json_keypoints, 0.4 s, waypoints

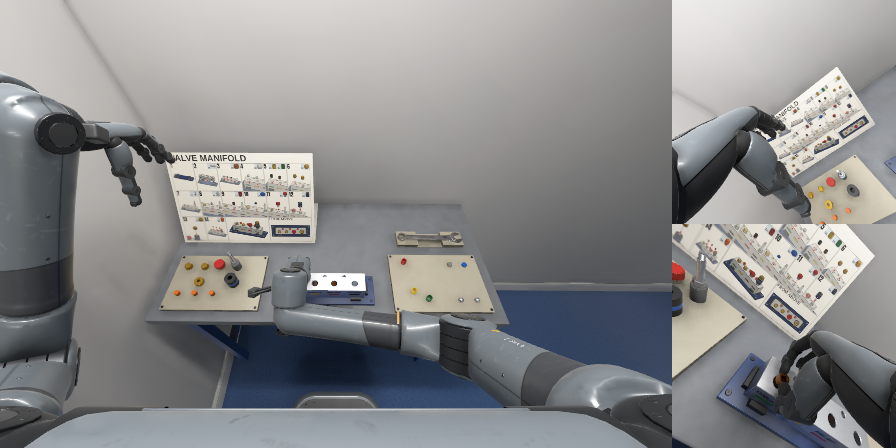R 454 117 62, 0 0 -100, 100 0 0, 5, tips 16 31 107, 25 58 109, 6 45 64, -14 43 56. L 491 356 437, 0 0 -100, -100 0 0, 96, tips 17 13 122, 29 -106 123, 6 -107 125, -18 -107 121. Base. Head 0 52. Camera 126 1 752, 62 0 -78, 0 -100 0
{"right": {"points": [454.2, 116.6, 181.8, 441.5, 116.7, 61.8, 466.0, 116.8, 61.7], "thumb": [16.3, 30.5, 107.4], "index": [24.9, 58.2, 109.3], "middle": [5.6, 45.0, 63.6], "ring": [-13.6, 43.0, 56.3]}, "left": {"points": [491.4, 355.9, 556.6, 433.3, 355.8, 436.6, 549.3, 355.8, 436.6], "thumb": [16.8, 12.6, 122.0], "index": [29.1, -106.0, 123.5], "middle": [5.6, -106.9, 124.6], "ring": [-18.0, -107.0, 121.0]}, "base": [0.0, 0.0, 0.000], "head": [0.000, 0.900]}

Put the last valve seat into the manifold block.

{"right": {"points": [453.3, 116.2, 179.2, 442.8, 116.4, 59.3, 462.8, 116.4, 59.2], "thumb": [18.3, 40.0, 103.7], "index": [23.9, 48.2, 103.3], "middle": [5.6, 45.0, 63.5], "ring": [-13.5, 43.0, 56.3]}, "left": {"points": [491.3, 355.4, 556.7, 433.3, 355.4, 436.7, 549.3, 355.4, 436.7]}, "head": [0.002, 0.900]}
